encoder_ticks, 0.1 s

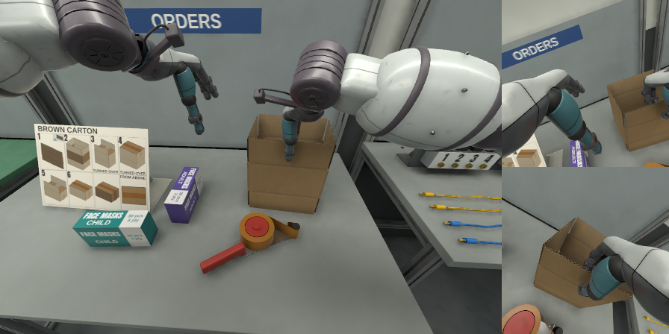R joints 120 45 -79 120 58 -94 80, 707 -109 264, 0 1 -100, 99 -15 0, 26, tips 21 35 154, 30 82 155, 6 81 155. L joints 146 57 -100 123 65 -57 76, 717 113 383, 21 -29 -93, -97 8 -25, 119, tips 21 14 152, 30 -129 154, 6 -130 155. Torso joints 386. Base. Head 0 38. Camera 238 0 569, 79 0 -62, 0 -100 0
3416,2561,1151,3412,2712,981,2955,26,21,35,154,30,82,155,6,81,155,3712,2696,916,3449,2792,1395,2915,119,21,14,152,30,-129,154,6,-130,155,386,0,0,2048,2047,2480

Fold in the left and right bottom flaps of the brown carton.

3416,2561,1151,3412,2712,981,2955,17,21,40,154,30,77,155,6,75,155,3712,2696,916,3449,2792,1395,2915,119,22,14,151,30,-129,154,6,-129,155,386,0,0,2048,2048,2480
